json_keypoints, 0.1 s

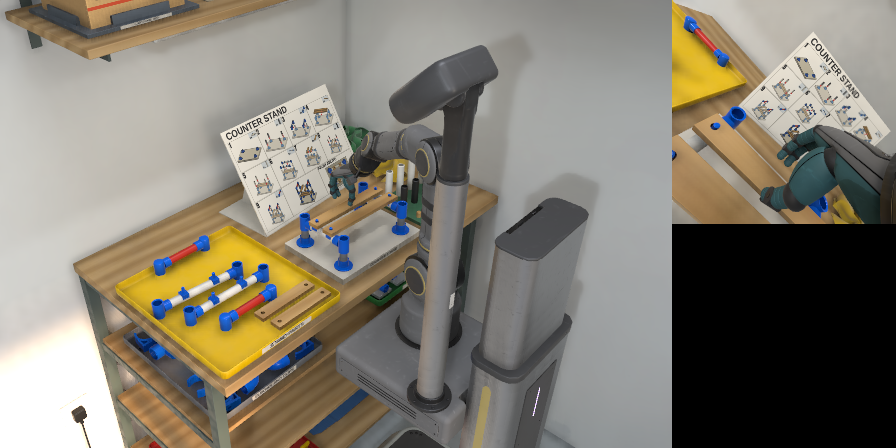R 443 -133 139, 1 -2 -100, 100 -6 1, 39, tips 12 14 104, 18 65 106, 3 65 105. Base. Camera -581 985 1097, 56 -60 -57, -73 -68 0
{"arm": {"points": [442.8, -129.6, 258.6, 414.3, -130.8, 138.4, 472.7, -134.3, 138.8], "thumb": [12.2, 13.6, 104.4], "index": [17.7, 64.6, 105.7], "middle": [3.4, 64.8, 105.1]}, "base": [0.0, 0.0, 0.000]}

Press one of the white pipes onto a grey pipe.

{"arm": {"points": [442.8, -129.6, 259.1, 414.3, -130.8, 138.9, 472.8, -134.3, 139.3], "thumb": [12.3, 12.9, 104.5], "index": [17.4, 64.3, 105.7], "middle": [3.4, 64.7, 105.1]}, "base": [0.2, 0.3, 0.000]}
